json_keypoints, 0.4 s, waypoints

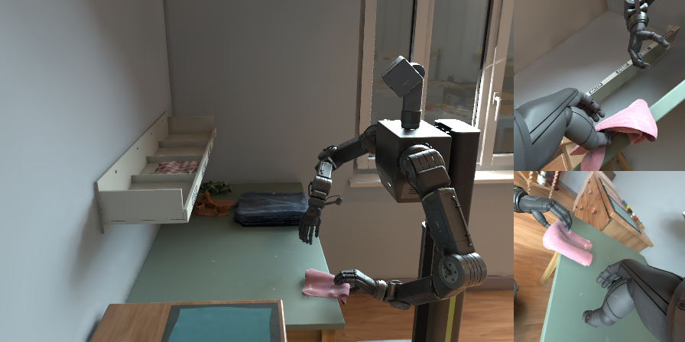R 366 -52 93, 0 0 -100, 53 84 0, 50, tips 12 8 104, 18 71 106, 3 71 105, -11 71 102, -23 73 92. L 304 162 24, 89 -20 -41, -40 9 -91, 26, tips 13 -20 104, 18 -58 105, 3 -59 105, -10 -59 102, -23 -61 92. Base. Camera 579 1494 867, 0 -95 -31, -100 1 -2
{"right": {"points": [366.4, -51.8, 212.6, 347.2, -81.2, 92.6, 384.6, -22.1, 92.5], "thumb": [12.3, 8.2, 104.2], "index": [17.7, 71.0, 105.5], "middle": [3.2, 70.6, 105.0], "ring": [-10.7, 70.7, 102.4], "little": [-23.2, 72.6, 92.1]}, "left": {"points": [197.1, 185.1, 73.0, 295.0, 163.7, 3.1, 313.4, 159.6, 45.4], "thumb": [12.9, -19.8, 104.1], "index": [17.6, -58.2, 105.4], "middle": [3.2, -59.1, 105.2], "ring": [-10.3, -58.7, 102.1], "little": [-23.0, -60.7, 91.5]}, "base": [0.0, 0.0, 0.000]}

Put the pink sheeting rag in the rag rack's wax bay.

{"right": {"points": [366.4, -51.9, 212.5, 347.2, -81.3, 92.6, 384.6, -22.2, 92.5], "thumb": [12.3, 8.3, 104.2], "index": [17.7, 70.8, 105.5], "middle": [3.2, 70.7, 105.0], "ring": [-10.7, 70.3, 102.3]}, "left": {"points": [196.2, 219.1, 74.1, 294.1, 197.9, 4.0, 312.6, 193.8, 46.7], "thumb": [12.9, -19.6, 104.1], "index": [17.7, -58.2, 105.8], "middle": [3.2, -59.2, 105.2], "ring": [-10.0, -58.6, 102.2]}, "base": [0.1, 0.0, 0.000]}
